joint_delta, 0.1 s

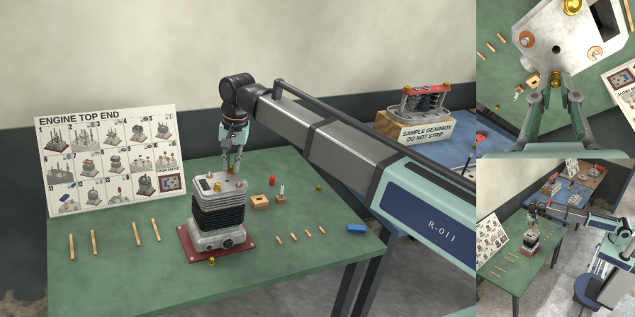R joints -19 92 140 140 0 -92 -130, 751 236 229, 0 0 -100, 52 85 0, 14. Torso joints 698. Base. Camera -109 606 850, 77 -35 -54, -36 -93 8

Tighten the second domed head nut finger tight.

R500500500500501500745493 B500500500
